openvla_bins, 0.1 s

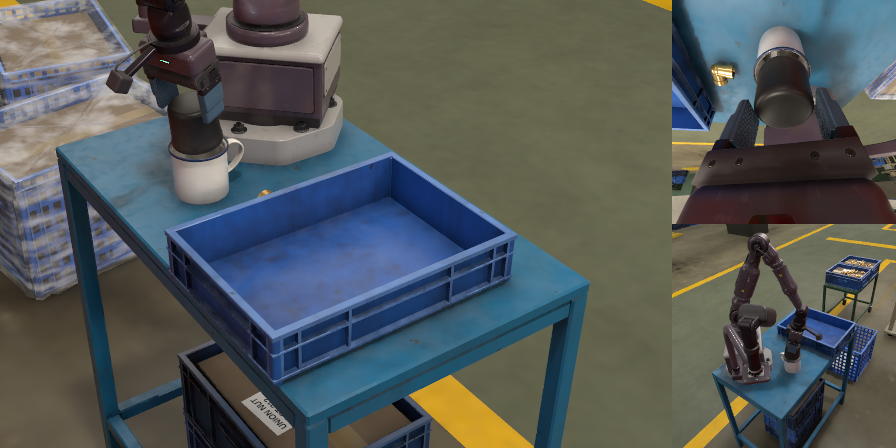R -208 -173 1426, 9 72 69, -85 -31 43, 71. Camera 791, 0 -84 -55

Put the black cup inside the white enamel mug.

129 129 129 128 128 128 160
